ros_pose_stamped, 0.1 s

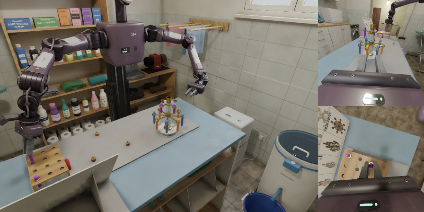R 511 -713 979, 12 -32 -94, -93 -37 0, 14. L 535 188 976, 25 -95 -17, -97 -25 0, 25. Base. Camera 1290 -660 1521, -68 54 -49, 62 79 1
right_pose: {position: {x: 0.5112, y: -0.7131, z: 0.9786}, orientation: {x: 0.814, y: -0.555, z: 0.143, w: 0.097}}
right_gripper: {position: 0.0138}
left_pose: {position: {x: 0.5354, y: 0.1880, z: 0.9762}, orientation: {x: 0.604, y: -0.467, z: 0.512, w: 0.394}}
left_gripper: {position: 0.0248}
base: {forward: 0.0000, left: 0.0000, turn_left: 0.000}

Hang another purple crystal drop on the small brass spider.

right_pose: {position: {x: 0.5118, y: -0.7131, z: 0.9862}, orientation: {x: 0.814, y: -0.555, z: 0.142, w: 0.098}}
right_gripper: {position: 0.0068}
left_pose: {position: {x: 0.5358, y: 0.1881, z: 0.9759}, orientation: {x: 0.604, y: -0.466, z: 0.511, w: 0.395}}
